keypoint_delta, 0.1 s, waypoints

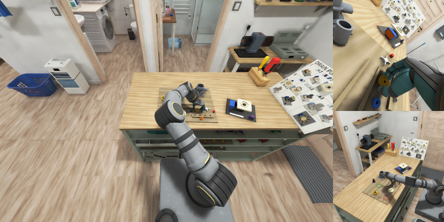R 219 648 504, 0 100 0, 98 0 -21, 27, tips 13 18 105, 20 58 106, 5 58 106. Base. Head 0 53. Camera 678, 0 80 60, 100 0 0

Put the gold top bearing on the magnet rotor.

R501470500515501495483501502t501509498i500497499m500497498 B499499500 E501500
